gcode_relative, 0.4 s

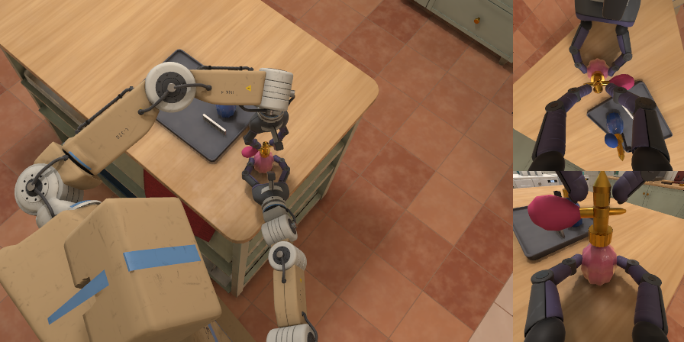R 494 182 39, 52 79 -34, 83 -55 -1, 47, tips 0 -31 145, 0 32 146. L 498 188 131, -1 -1 -100, -91 41 1, 20, tips 0 19 146, 0 -18 147. Base. Camera 44 -206 1298, 30 27 -91, 75 -66 5

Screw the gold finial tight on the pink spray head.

T1 G91 G1 X0.0 Y0.0 Z0.0 A0.0 B0.0 C0.0 S32.1
T2 G91 G1 X0.5 Y0.4 Z0.5 A0.0 B0.0 C2.1 S13.7
T2 M100 (thumb) 0.0 -5.1 0.0
T2 M100 (index) 0.0 5.1 0.1
